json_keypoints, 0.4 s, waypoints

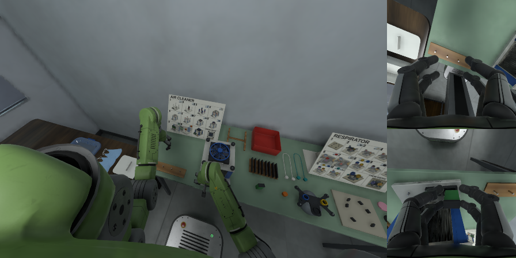R 354 38 94, 13 10 -99, -9 99 9, 29, tips 18 -22 147, 18 22 147, -18 24 147, -18 -23 147. L 437 323 209, 0 0 -100, 37 -93 0, 51, tips 18 33 147, 18 -33 147, -18 -33 147, -18 33 146. Base. Head 17 52. Camera 104 24 887, 59 18 -79, 30 -96 0
{"right": {"points": [338.7, 26.2, 212.1, 356.7, 13.6, 91.7, 352.2, 62.1, 95.8], "thumb": [18.3, -22.4, 146.7], "index": [18.4, 22.4, 146.5], "middle": [-18.4, 23.9, 146.8], "ring": [-18.4, -23.4, 146.8]}, "left": {"points": [437.0, 322.8, 329.4, 450.3, 290.2, 209.4, 423.8, 355.7, 209.5], "thumb": [18.3, 33.5, 146.8], "index": [18.4, -33.1, 146.7], "middle": [-18.4, -33.0, 146.7], "ring": [-18.4, 33.3, 146.5]}, "base": [0.0, 0.0, 0.000], "head": [0.300, 0.901]}

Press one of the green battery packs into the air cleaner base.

{"right": {"points": [339.1, 25.1, 211.8, 357.2, 12.4, 91.3, 352.6, 61.2, 95.5], "thumb": [18.3, -22.2, 146.5], "index": [18.4, 22.1, 147.1], "middle": [-18.4, 10.0, 142.9], "ring": [-18.4, -10.3, 142.6]}, "left": {"points": [436.9, 322.1, 329.5, 450.2, 289.6, 209.4, 423.7, 355.0, 209.5], "thumb": [18.3, 33.3, 146.9], "index": [18.4, -33.1, 146.8], "middle": [-18.4, -33.4, 146.8], "ring": [-18.4, 33.8, 146.6]}, "base": [-0.3, 0.0, 0.000]}
